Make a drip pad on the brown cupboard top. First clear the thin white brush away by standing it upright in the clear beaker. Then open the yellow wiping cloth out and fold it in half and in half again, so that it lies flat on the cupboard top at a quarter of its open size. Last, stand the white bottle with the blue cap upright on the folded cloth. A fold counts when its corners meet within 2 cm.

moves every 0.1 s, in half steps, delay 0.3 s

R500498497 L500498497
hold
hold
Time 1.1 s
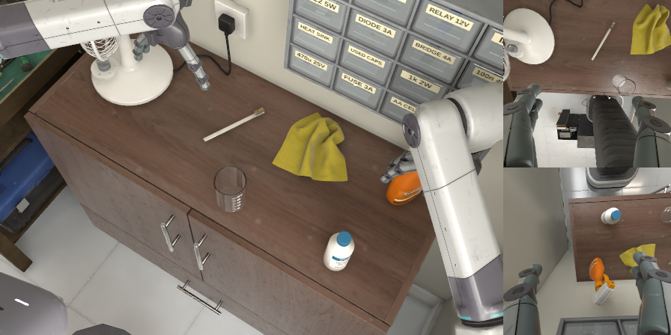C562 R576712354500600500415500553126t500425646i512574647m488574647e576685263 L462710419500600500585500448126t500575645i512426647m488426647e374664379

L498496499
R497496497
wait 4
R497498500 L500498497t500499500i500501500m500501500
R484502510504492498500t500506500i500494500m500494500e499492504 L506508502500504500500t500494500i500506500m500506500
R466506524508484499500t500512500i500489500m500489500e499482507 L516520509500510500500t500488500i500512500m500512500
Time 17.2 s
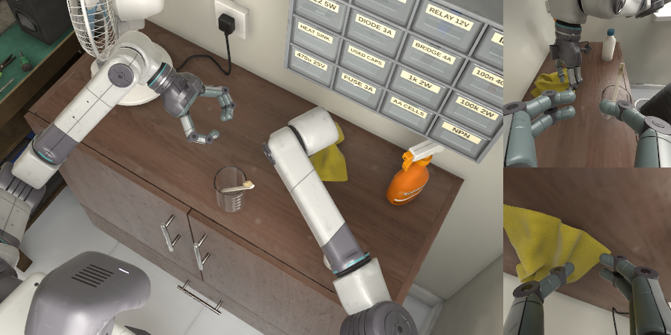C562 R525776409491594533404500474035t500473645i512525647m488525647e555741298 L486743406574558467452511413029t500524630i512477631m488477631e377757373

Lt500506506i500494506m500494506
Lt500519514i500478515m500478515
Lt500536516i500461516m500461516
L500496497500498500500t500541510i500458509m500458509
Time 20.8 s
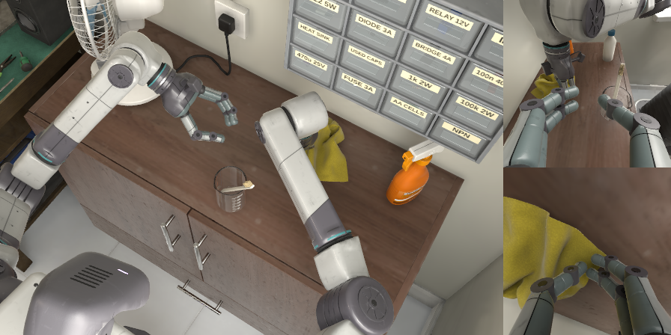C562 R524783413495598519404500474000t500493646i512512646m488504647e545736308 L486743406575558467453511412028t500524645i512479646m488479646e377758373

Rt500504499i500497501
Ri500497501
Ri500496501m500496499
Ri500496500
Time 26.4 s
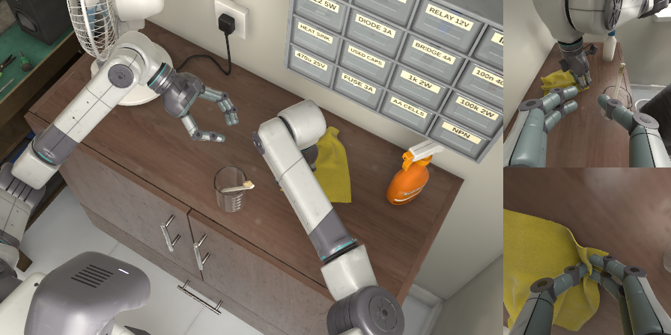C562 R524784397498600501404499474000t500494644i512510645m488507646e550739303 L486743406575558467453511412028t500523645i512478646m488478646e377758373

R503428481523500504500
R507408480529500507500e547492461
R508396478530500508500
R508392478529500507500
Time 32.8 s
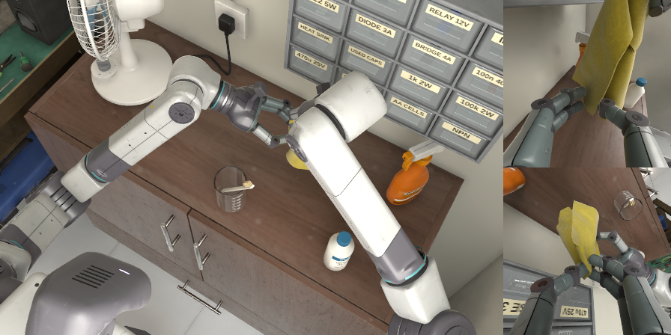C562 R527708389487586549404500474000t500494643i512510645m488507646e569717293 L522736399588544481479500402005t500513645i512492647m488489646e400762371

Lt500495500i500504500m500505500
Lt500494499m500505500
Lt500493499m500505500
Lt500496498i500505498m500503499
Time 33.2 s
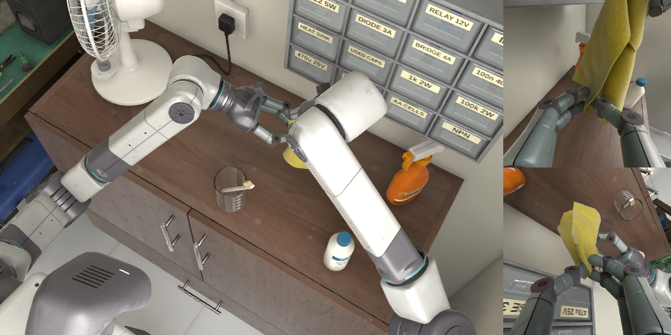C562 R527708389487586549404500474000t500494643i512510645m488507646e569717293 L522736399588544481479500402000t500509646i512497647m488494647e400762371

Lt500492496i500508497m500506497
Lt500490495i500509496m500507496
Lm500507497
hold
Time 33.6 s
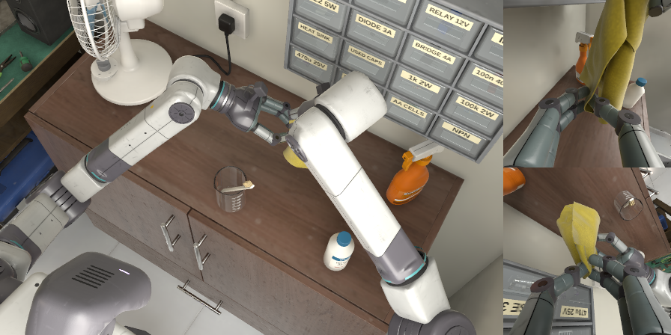C562 R527708389487586549404500474000t500494643i512510645m488507646e569717293 L522736399588544481479500402000t500508647i512497648m488495648e400762371

hold
hold
R498502499503496503500 L485482505505502507500
R497508500506490508500 L468468512512504513500
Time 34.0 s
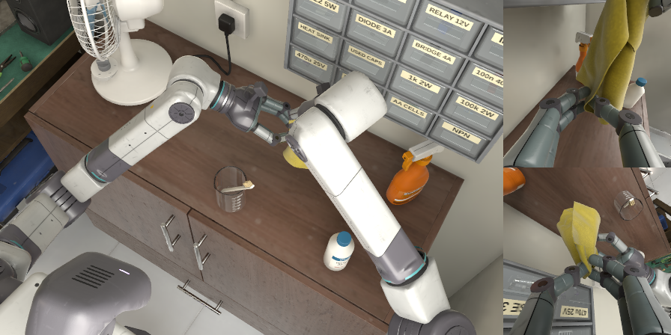C562 R527708389487586549404500473000t500494643i512510645m488507646e569717293 L522736399588544481479500402000t500508647i512497648m488495647e400762371

R497514500509484511500 L450450520518506521500
R493520502512480513500 L437440527523508528500
R485522505515476513500 L427428532526510531500
R473524513517474514500 L427430529526510531500
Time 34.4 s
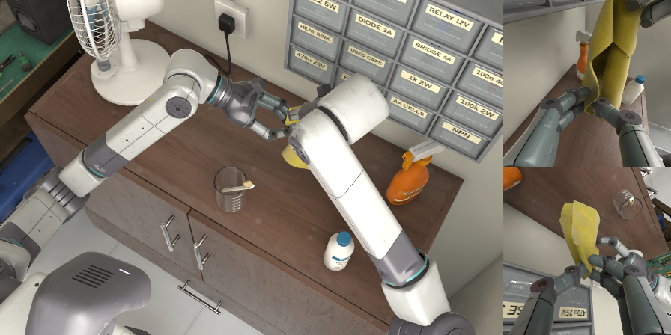C562 R527709389482584550405498469000t500494643i512510645m488507646e570720291 L518733401584551482478504403000t500508647i512497648m488495647e398757376

R454524526517472514500 L423428528528510529500
R434526536518472513500 L421432527530510526500
R422524541518474510500 L424434524530510523500e471424528
R422524541516476509500 L430440519528510519500e459422523
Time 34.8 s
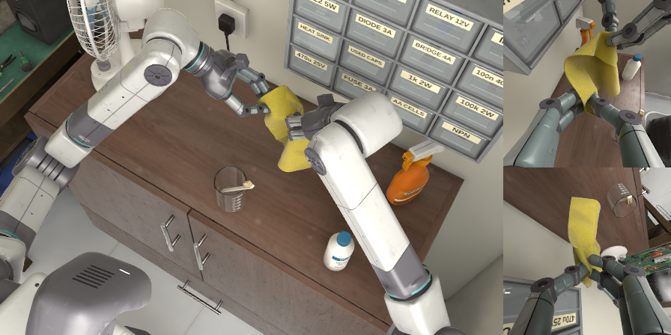C562 R522715392464576554412493452000t500494643i512510645m488507646e570729289 L503719408570570489469516406000t500508646i512497648m488495647e395740385

R437518533512482508500 L446454514521508516500e461434514
R455510522510488506500 L461464508515506510500e468448506
R477502509 L482480503e482472503
R494500500502498501500
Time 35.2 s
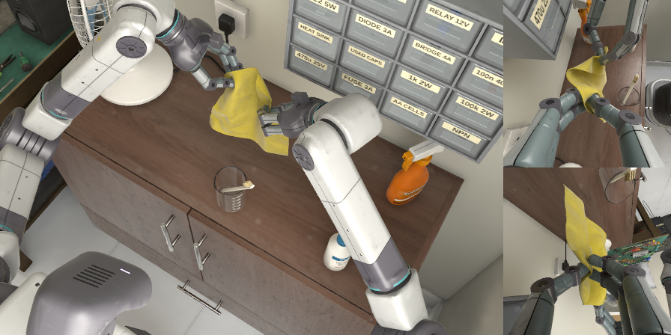C562 R507720401449567554423493436000t500494643i512509645m488507646e563735294 L487707414558581500459529413000t500508646i512497648m488495647e388725389

hold
hold
hold
hold
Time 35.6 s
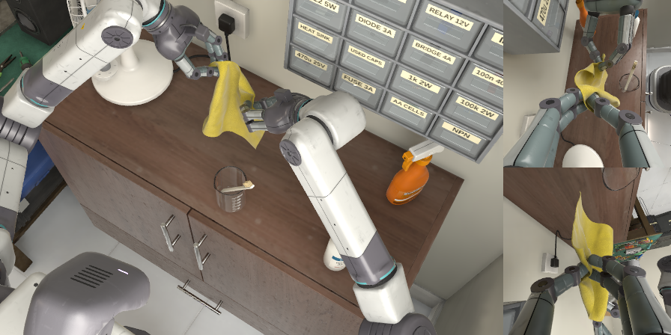C562 R502721403446564554426494433000t500494643i512509645m488507646e561736295 L484704415555583503457531415000t500508646i512497648m488495647e385721390

hold
R500496494
L500498497
hold
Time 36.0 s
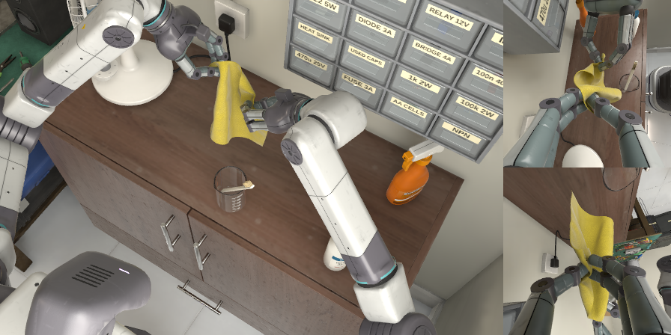C562 R502721403446564554426494433000t500494643i512509645m488507646e561736295 L484704415555583502457531415000t500508646i512497648m488495647e385721390

hold
hold
hold
Rt500503499i500499500m500496499
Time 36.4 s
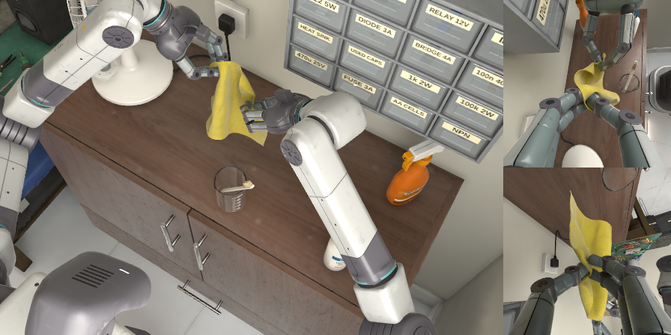C562 R502721403446564554426494433000t500494643i512509645m488507646e562736295 L484704415555583502457531415000t500508646i512497648m488495647e385721390

Rt500496500i500504501m500502500
Rt500486502i500510502m500511501
Rt500482502i500513502m500516501
Ri500510501
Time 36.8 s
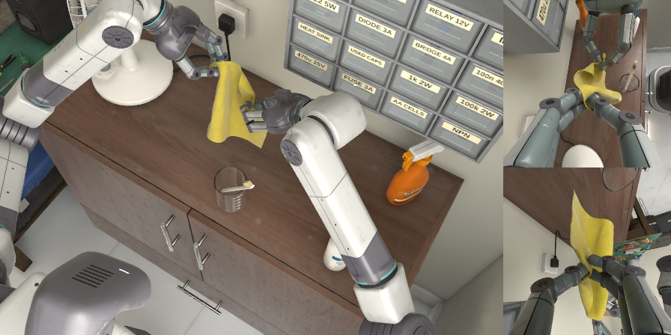C562 R502721403446564554426494433000t500494644i512509645m488507646e562736295 L484704415555583502457531415000t500508646i512497648m488495647e385721390

hold
hold
Rm500501500
R505492494
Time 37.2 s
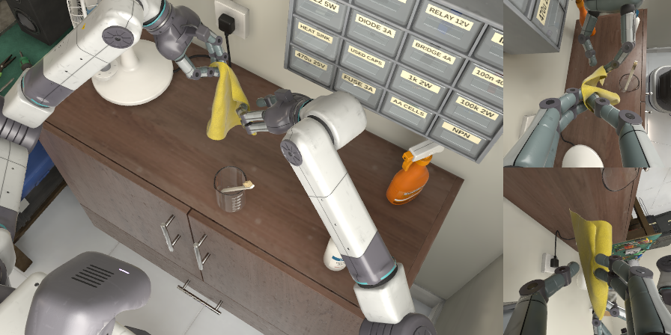C562 R502721403446564554426494433027t500477646i512521647m488521647e562736295 L484704415555583502457531415000t500508646i512497648m488495647e385721390

R514480483
R522476474504498501500 L501496496
R525488471510494504500
R522512474516488509500
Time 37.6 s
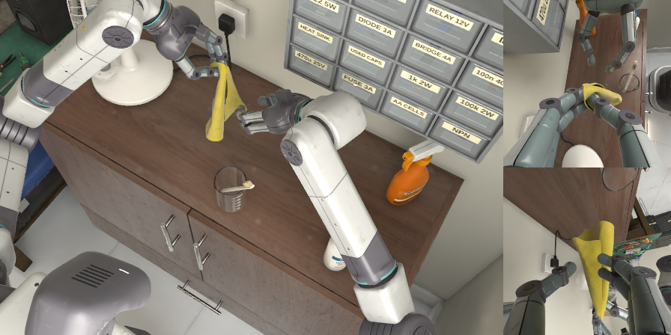C562 R503720402446564554426493433030t500476646i512523647m488523647e562736294 L484704415555583502457531415000t500508646i512497648m488495647e385721390

R517534480524482513500
R516550485529478512500
R513552485529478512500
R509542487526482512500
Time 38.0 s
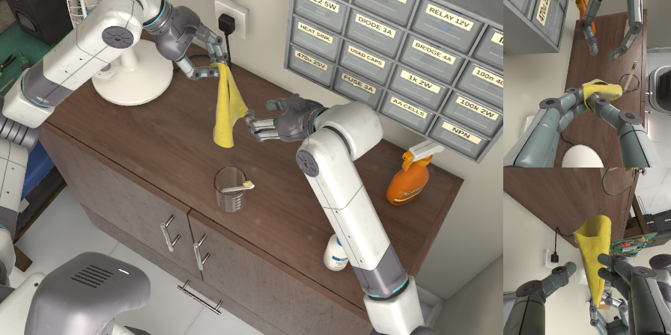C562 R507720397440557556430496429030t500476646i512523647m488523647e565743287 L484704415555583502457531415000t500508646i512497648m488495647e385721390

R506530490519486509500
R504518493512492505500
R503506497506496502500
hold
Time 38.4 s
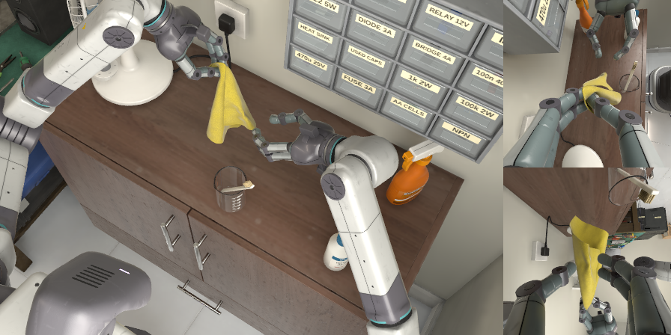C562 R509729395429542556440505420030t500476646i512523647m488523647e565752279 L484704415555583502457531415000t500508646i512497648m488495647e385721390

R500498497
hold
hold
hold
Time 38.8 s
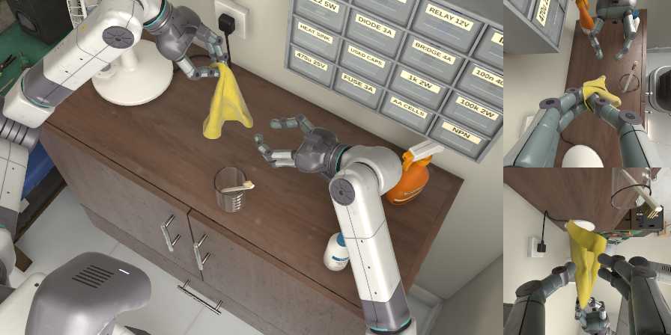C562 R510732395426537555443508418030t500476646i512523647m488523647e564755277 L484704415555583502457531415000t500508646i512497648m488495647e385721390

R498498499
hold
hold
hold
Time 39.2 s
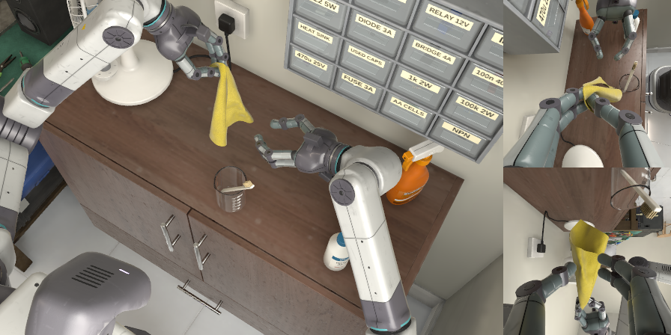C562 R510732395426537555443508418030t500476646i512523647m488523647e564755277 L484704415555583502457531415000t500508646i512497648m488495647e385721390

hold
hold
hold
hold
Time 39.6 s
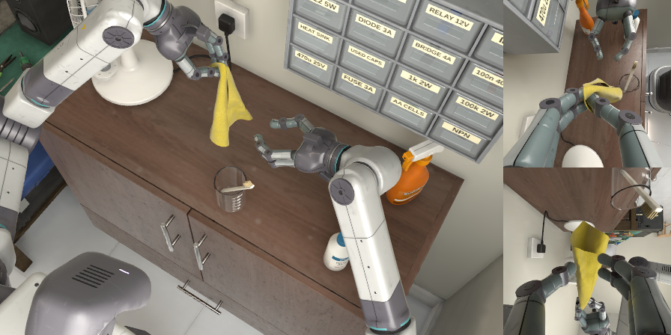C562 R510732395426537555443508418030t500476646i512523647m488523647e564755277 L484704415555583502457531415000t500508646i512497648m488495647e385721390

hold
hold
hold
hold
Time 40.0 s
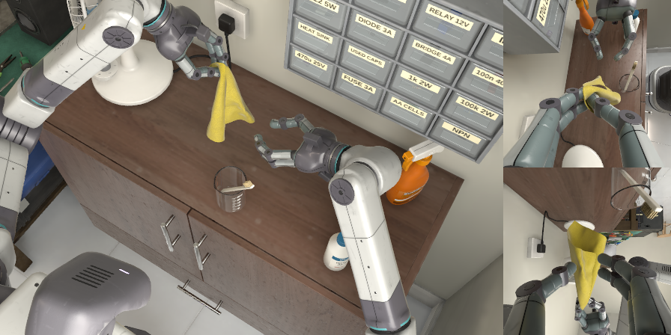C562 R510732395426537555443508418030t500476646i512523647m488523647e564755277 L484704415555583502457531415000t500508646i512497648m488495647e385721390

hold
hold
hold
hold
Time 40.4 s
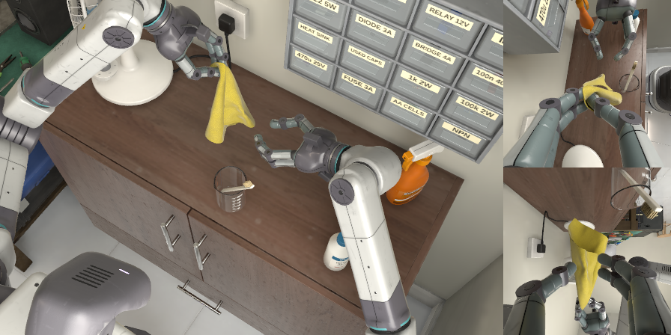C562 R510732395426537555443508418030t500476646i512523647m488523647e564755277 L484704415555583502457531415000t500508646i512497648m488495647e385721390

hold
hold
hold
hold
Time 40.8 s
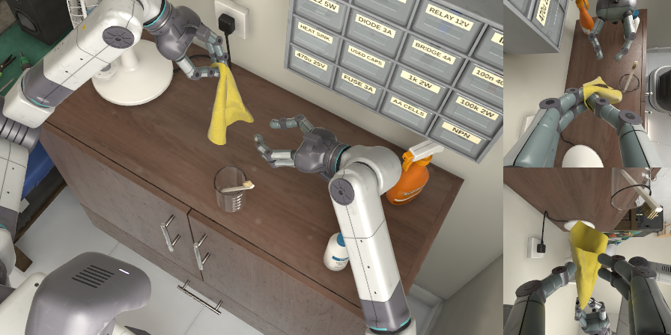C562 R510732395426537555443508418030t500476646i512523647m488523647e564755277 L484704415555583502457531415000t500508646i512497648m488495647e385721390

hold
hold
hold
hold
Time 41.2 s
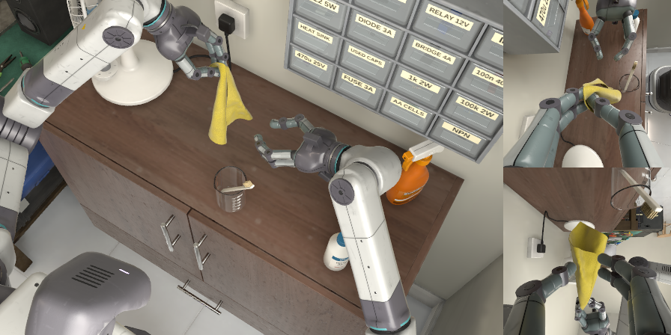C562 R510732395426537555443508418030t500476646i512523647m488523647e564755277 L484704415555583502457531415000t500508646i512497648m488495647e385721390

hold
hold
hold
hold
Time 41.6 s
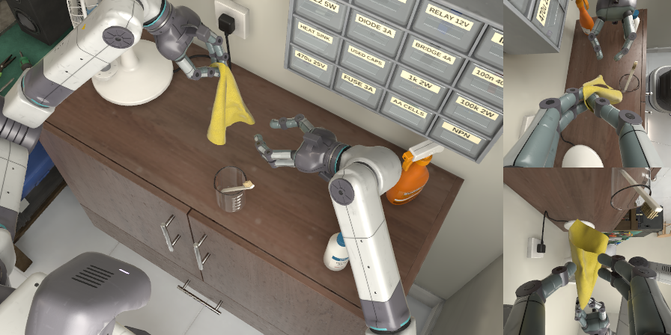C562 R510732395426537555443508418030t500476646i512523647m488523647e564755277 L484704415555583502457531415000t500508646i512497648m488495647e385721390

hold
hold
hold
hold
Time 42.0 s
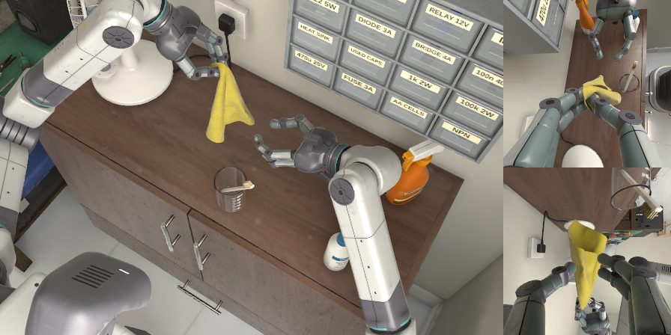C562 R510732395426537555443508418030t500476646i512523647m488523647e564755277 L484704415555583502457531415000t500508646i512497648m488495647e385721390

hold
hold
hold
hold
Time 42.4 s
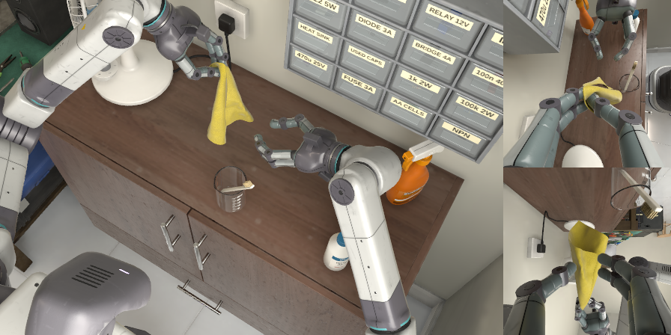C562 R510732395426537555443508418030t500476646i512523647m488523647e564755277 L484704415555583502457531415000t500508646i512497648m488495647e385721390

hold
hold
hold
hold
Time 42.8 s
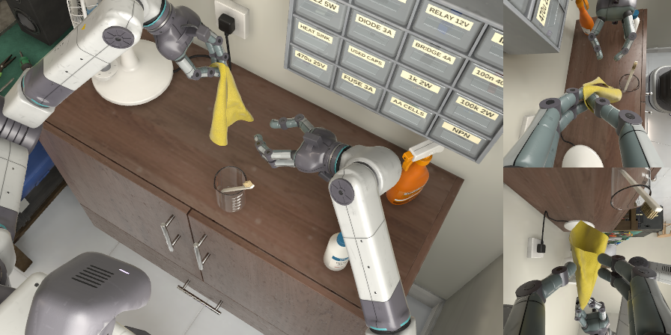C562 R510732395426537555443508418030t500476646i512523647m488523647e564755277 L484704415555583502457531415000t500508646i512497648m488495647e385721390

hold
hold
hold
hold
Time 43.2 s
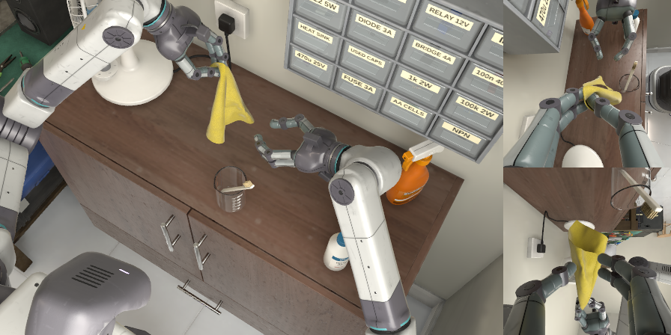C562 R510732395426537555443508418030t500476646i512523647m488523647e564755277 L484704415555583502457531415000t500508646i512497648m488495647e385721390

hold
hold
hold
hold
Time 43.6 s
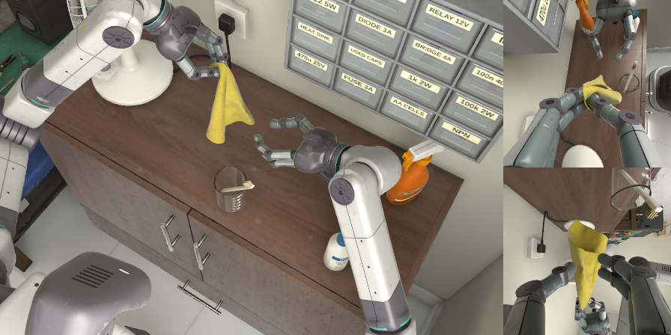C562 R510732395426537555443508418030t500476646i512523647m488523647e564755277 L484704415555583502457531415000t500508646i512497648m488495647e385721390

hold
hold
hold
hold
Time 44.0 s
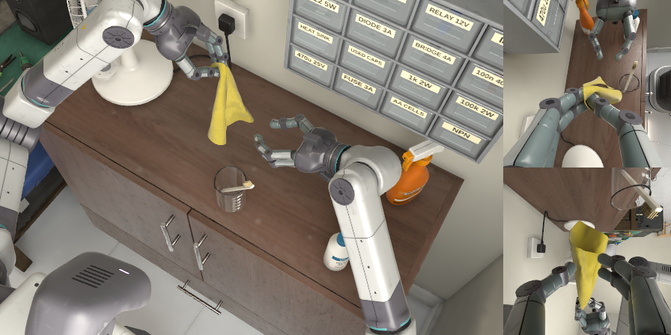C562 R510732395426537555443508418030t500476646i512523647m488523647e564755277 L484704415555583502457531415000t500508646i512497648m488495647e385721390

hold
hold
hold
hold
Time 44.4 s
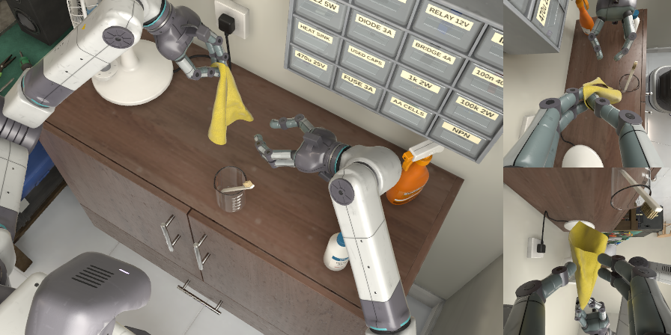C562 R510732395426537555443508418030t500476646i512523647m488523647e564755277 L484704415555583502457531415000t500508646i512497648m488495647e385721390

hold
hold
hold
hold
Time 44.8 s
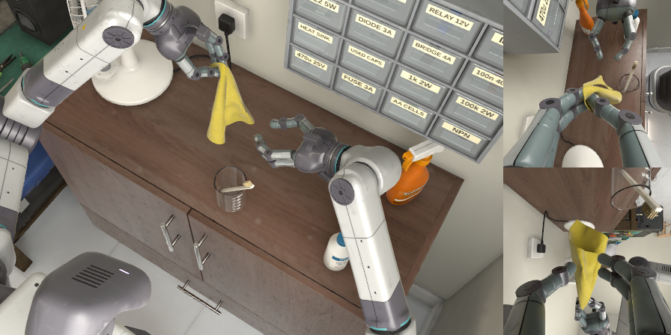C562 R510732395426537555443508418030t500476646i512523647m488523647e564755277 L484704415555583502457531415000t500508646i512497648m488495647e385721390

hold
hold
hold
hold
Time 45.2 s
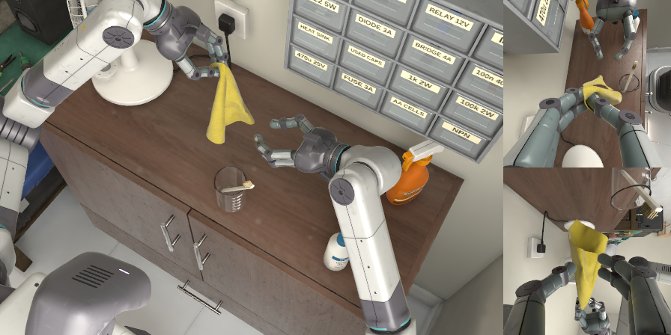C562 R510732395426537555443508418030t500476646i512523647m488523647e564755277 L484704415555583502457531415000t500508646i512497648m488495647e385721390

hold
hold
hold
hold
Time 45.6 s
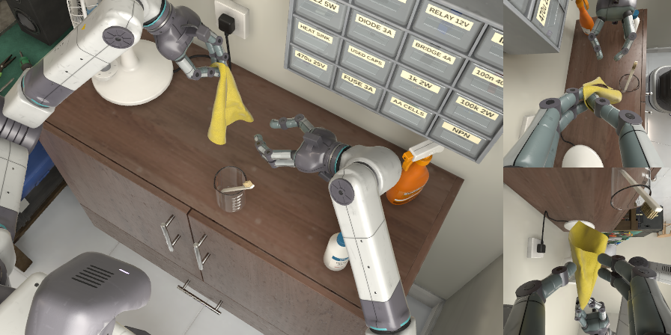C562 R510732395426537555443508418030t500476646i512523647m488523647e564755277 L484704415555583502457531415000t500508646i512497648m488495647e385721390

hold
hold
hold
hold
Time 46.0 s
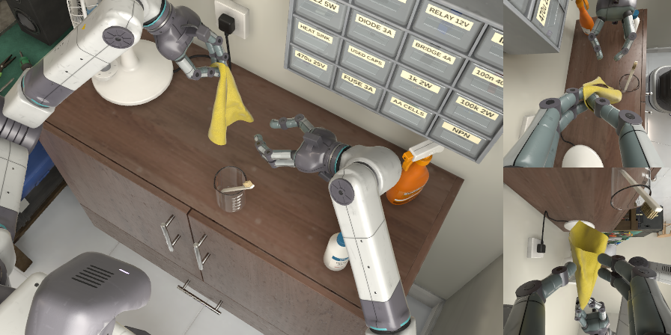C562 R510732395426537555443508418030t500476646i512523647m488523647e564755277 L484704415555583502457531415000t500508646i512497648m488495647e385721390

hold
hold
hold
hold
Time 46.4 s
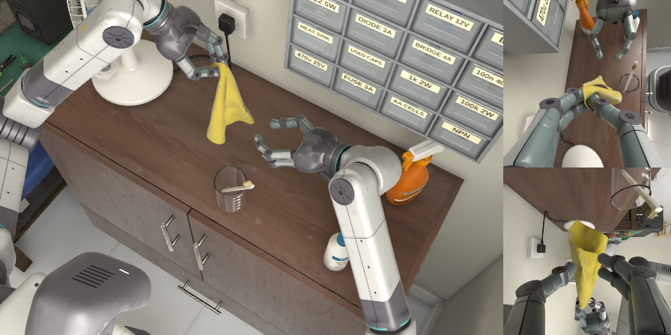C562 R510732395426537555443508418030t500476646i512523647m488523647e564755277 L484704415555583502457531415000t500508646i512497648m488495647e385721390

hold
hold
hold
hold
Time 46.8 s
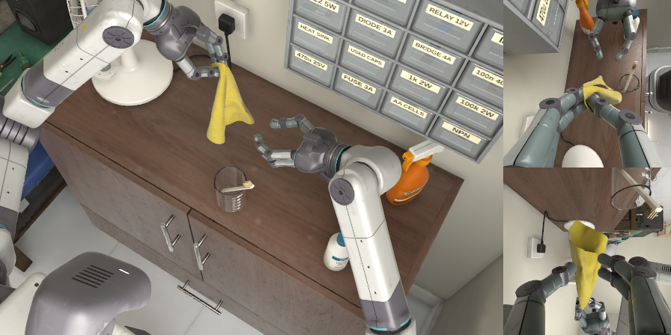C562 R510732395426537555443508418030t500476646i512523647m488523647e564755277 L484704415555583502457531415000t500508646i512497648m488495647e385721390

hold
hold
hold
hold
